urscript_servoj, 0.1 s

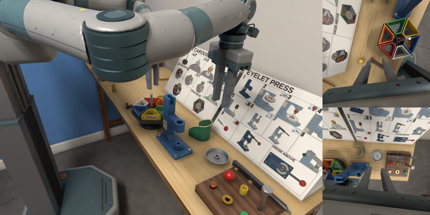R joints 82 54 -76 87 85 -97 22, 650 -421 257, 0 0 -100, 17 -99 0, 35. L joints 83 16 -100 106 80 -81 43, 519 -8 135, 1 0 -100, -75 -66 -1, 43. Torso joints 847. Base. Camera 331 -933 574, 21 83 -52, 97 -24 1
servoj([1.4326, 0.9488, -1.3331, 1.5217, 1.4853, -1.6895, 0.3891]) # right
rq_move(186) # right
servoj([1.4507, 0.2779, -1.7421, 1.8483, 1.3886, -1.4061, 0.7481]) # left
rq_move(169) # left
set_torso([0.847])
set_base([0.000, 0.000, 0.0000])

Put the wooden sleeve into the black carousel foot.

servoj([1.4359, 0.3829, -1.7411, 1.9711, 1.3645, -1.4206, 0.9587]) # left
set_base([0.000, 0.000, 0.0001])
